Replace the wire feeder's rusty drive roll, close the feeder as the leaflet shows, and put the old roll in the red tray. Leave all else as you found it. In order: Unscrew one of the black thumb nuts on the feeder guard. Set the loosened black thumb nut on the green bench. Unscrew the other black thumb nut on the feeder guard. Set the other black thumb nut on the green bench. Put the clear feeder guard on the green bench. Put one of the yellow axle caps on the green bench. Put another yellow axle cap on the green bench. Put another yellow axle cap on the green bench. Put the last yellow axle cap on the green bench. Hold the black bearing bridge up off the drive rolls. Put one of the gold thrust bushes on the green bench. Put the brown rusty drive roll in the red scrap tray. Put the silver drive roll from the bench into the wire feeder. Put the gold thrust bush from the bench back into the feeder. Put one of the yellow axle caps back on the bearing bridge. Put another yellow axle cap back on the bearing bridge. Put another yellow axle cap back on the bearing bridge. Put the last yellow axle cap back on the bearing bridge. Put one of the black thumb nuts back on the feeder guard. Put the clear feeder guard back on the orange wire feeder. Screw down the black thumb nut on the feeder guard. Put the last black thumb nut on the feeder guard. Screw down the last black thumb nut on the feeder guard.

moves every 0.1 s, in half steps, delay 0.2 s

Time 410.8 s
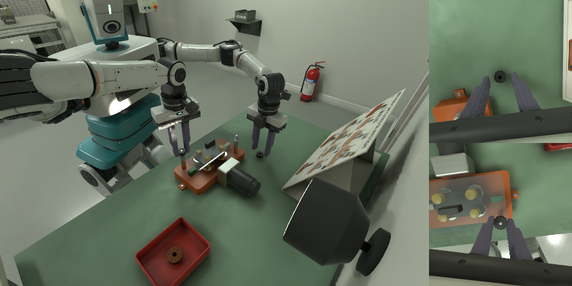C540 R474620379498600501413498450035e421534324 L540633404502600501573499432044e513568472

hold
hold
R500500500500476500500
R500500500500430500500
R502500500500400500500
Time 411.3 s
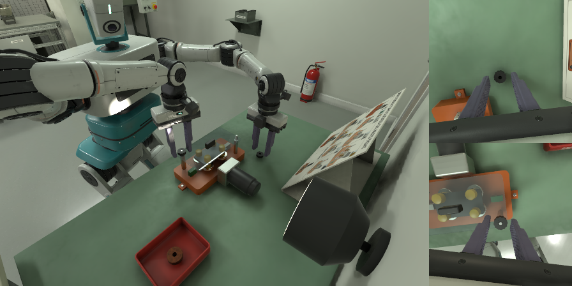C540 R474620379498600500417498444042e422535324 L540633404502600501573499432044e513568472

R502500498500392500500
R500500498500392500500
R500500500500418500500
R500500500500462500500
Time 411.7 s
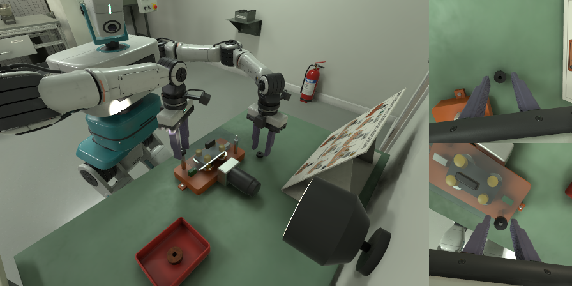C540 R473620382498600499483498401042e424541321 L540633403502600501573499432044e513568472

R500500500500490500500
hold
hold
hold
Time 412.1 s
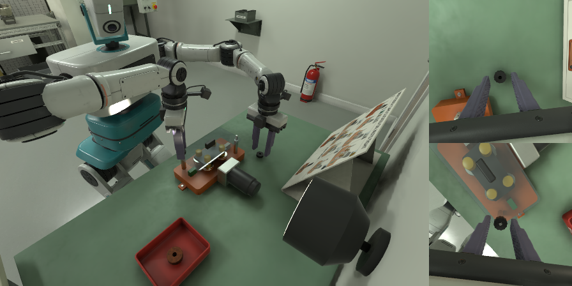C540 R472620383498600498500498400042e424542321 L540633404502600501573499432044e513568472

R500500500500500500497
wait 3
R500500500500500500497
hold
R500500500500500500497
hold
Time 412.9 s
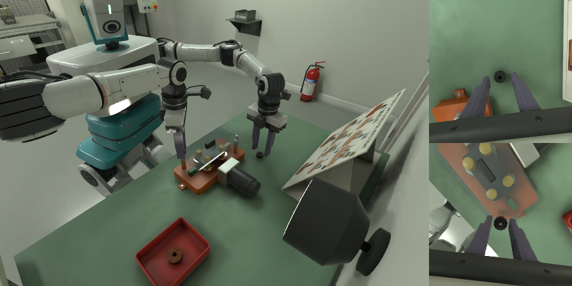C540 R472620383498600498500498400036e424542321 L540633404502600501573499432044e513568472

R500500500500500500497
hold
R500500500500500500497
hold
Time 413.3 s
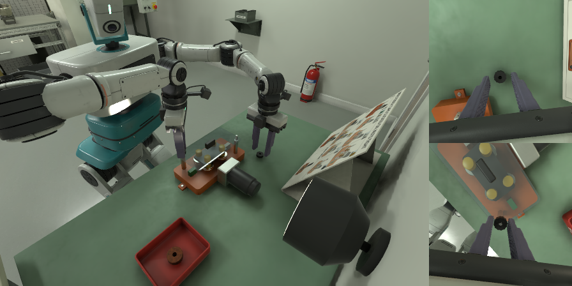C540 R472620383498600498500498400030e424542321 L540633403502600501573499432044e513568472

R500500500500500500497
hold
hold
R500500500500500500497
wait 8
R500500500500506500500
R500500500500514500500
R500500500500520500500
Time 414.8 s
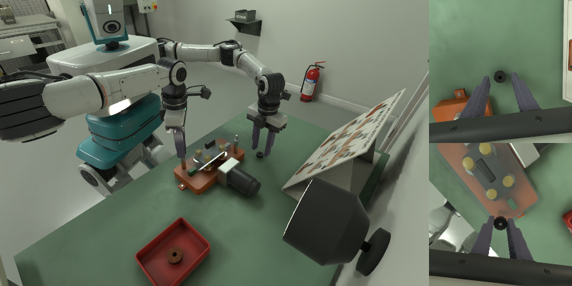C540 R472620383498600498500498400027e424542321 L540633404502600501573499432044e513568472

R500500500500520500500
R500500500500514500500
R500500500500510500500
R500500500500508500500
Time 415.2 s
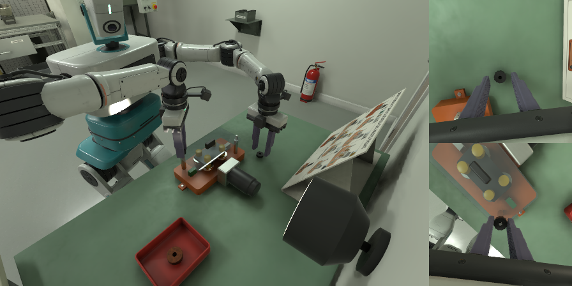C540 R473620382498600499488499401027e424542321 L540633404502600501573499432044e513568472

R500500500500508500500
R500500500500508500500
R500500500500508500500
R500500500500508500500
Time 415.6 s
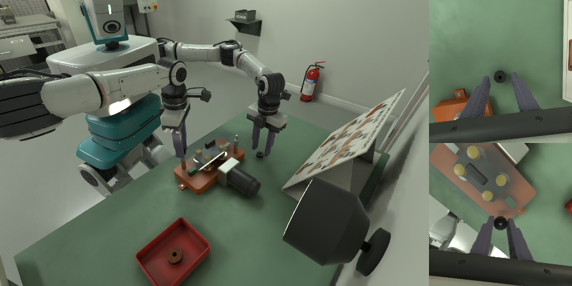C540 R473620382498600499482499402027e424541321 L540633404502600501573499432044e513568472

R500500500500508500500
R500500500500498500500
hold
hold
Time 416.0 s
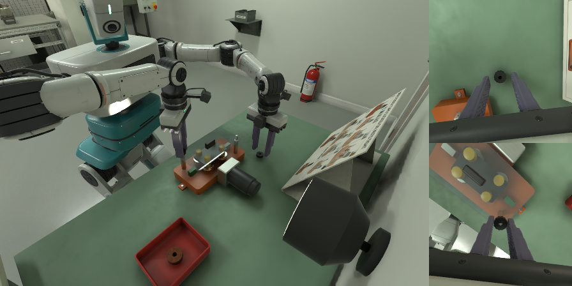C540 R473620382498600499478499403027e423541321 L540633404502600501573499432044e513568472

hold
hold
R500500500500500500515
hold
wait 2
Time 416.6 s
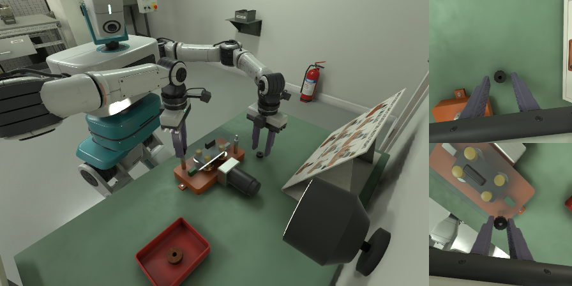C540 R473620382498600499479499402029e424541321 L540633404502600501573499432044e513568472

hold
hold
R500500500500476500500
R500500500500456500500
R500500500500470500500
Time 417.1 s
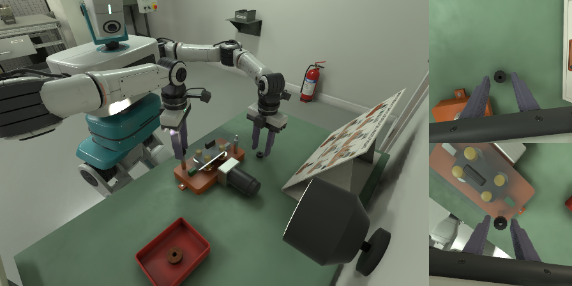C540 R473620382498600499482499402042e424542321 L540633404502600501573499432044e513568472

hold
hold
hold
hold
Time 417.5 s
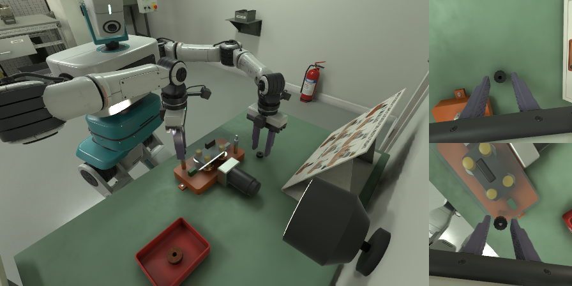C540 R472620383498600499500499400042e424543321 L540633404502600501573499432044e513568472

R500500500500500500493
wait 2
R500500500500500500493
hold
R500500500500500500493
hold
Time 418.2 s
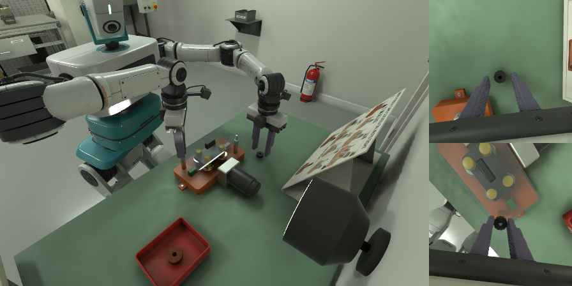C540 R472620383498600499500499400028e424543321 L540633404502600501573499432044e513568472

hold
hold
R500500500500500500493
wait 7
R500500500500504500500
R500500500500514500500
R500500500500520500500
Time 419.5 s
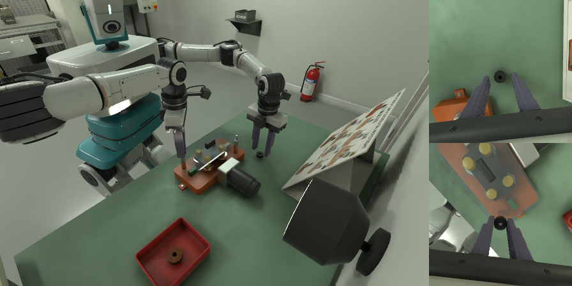C540 R472620383498600499499499400026e424543321 L540633403502600501573499432044e513568472

R500500500500520500500
R500500500500514500500
R500500500500510500500
R500500500500510500500
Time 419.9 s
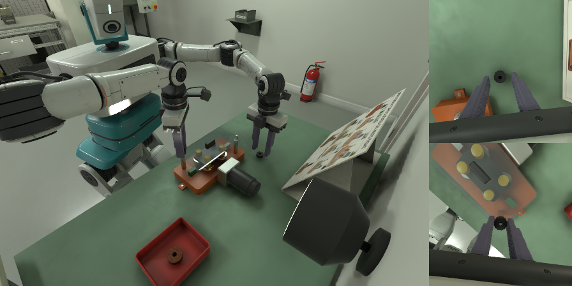C540 R473620382498600499488499401026e424542321 L540633404502600501573499432044e513568472

R500500500500498500500
hold
hold
hold
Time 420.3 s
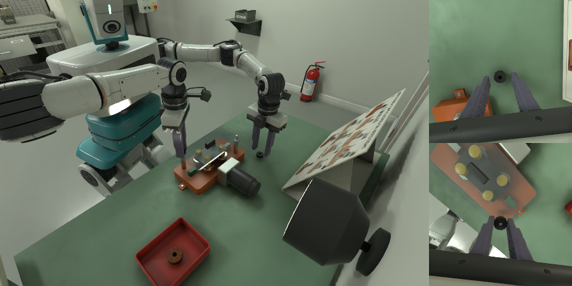C540 R473620382498600499486499401026e424542321 L540633403502600501573499432044e513568472

hold
R500500500500498500515
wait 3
R500500500500500500500
hold
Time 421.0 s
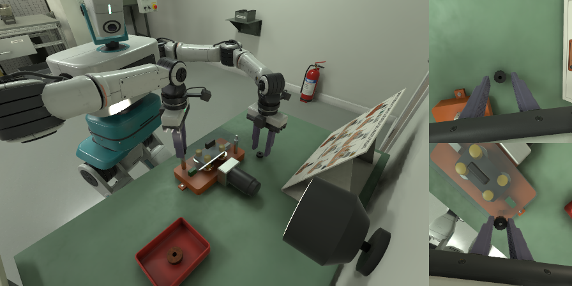C540 R473620382498600499487499401041e424542321 L540633404502600501573499432044e513568472

hold
R500494500 L500504500
R500484500 L500510500
R500474500 L500516500
R500466500 L500520500
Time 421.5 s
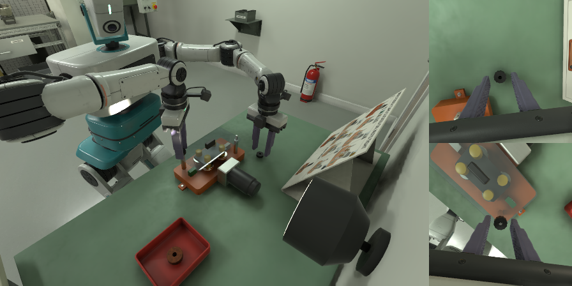C540 R472619382498600499487499401041e423542321 L540634403502600501573499432044e513569472

R500456498 L500520502
R498448492500498500500 L500518502
R488454478500492500500 L500510502
R476464462500484500500 L500504500
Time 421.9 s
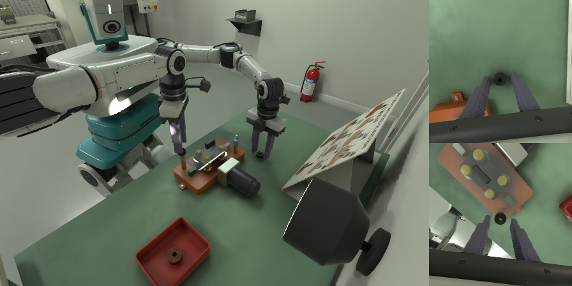C540 R472610382498600499487499401041e421538321 L540638404501600501573500432044e514571472

R466474443500478500500
R461480426500472500500
R457482417500470500500e423522462
R455482417500470500500e424522468
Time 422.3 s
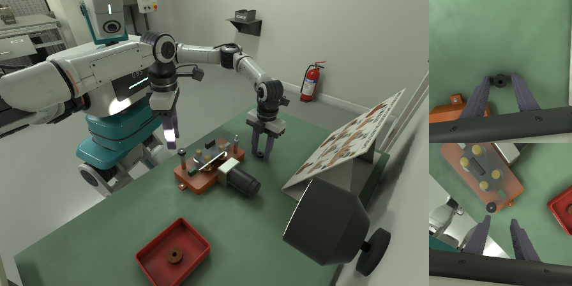C540 R466603372499600499501499400041e409541314 L540639404502600501573499432044e514571472

R459482425498472500500e434524474
R465484434498476502500e443522481
R470488443498480502500e453520487
R474490450500482500500e460516492
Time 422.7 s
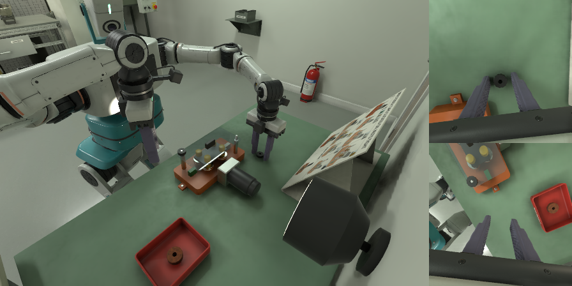C540 R456599355500600499523499403041e393546308 L540639404502600501573499432044e514571472

R480492459500486500500
R486494468498490500500
R492498479498492502500
R496498489
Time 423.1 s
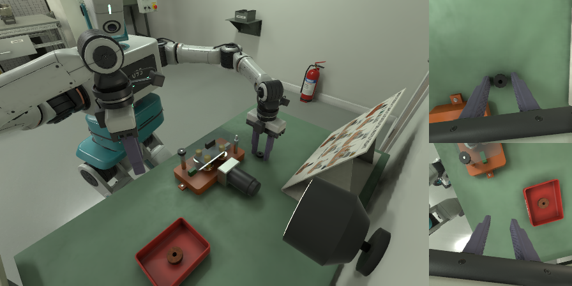C540 R450597345500600499535499406041e385550306 L540639404502600501573499432044e514571472

hold
hold
R500500500
hold
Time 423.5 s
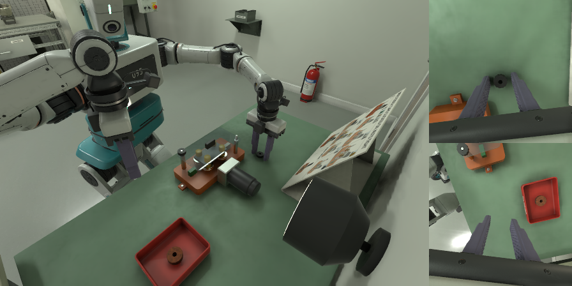C540 R449596343499600499537499407041e385550306 L540639404502600501573499432044e514571472

L500500500500500500493
L498500498
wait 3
L500500500500500500493
hold
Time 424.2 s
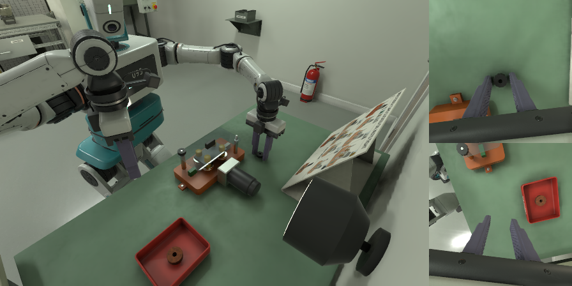C540 R449596343499600499537499407041e385550306 L539639404502600501573499432037e514571472

L500500500500500500493
hold
L500500500500500500493
hold
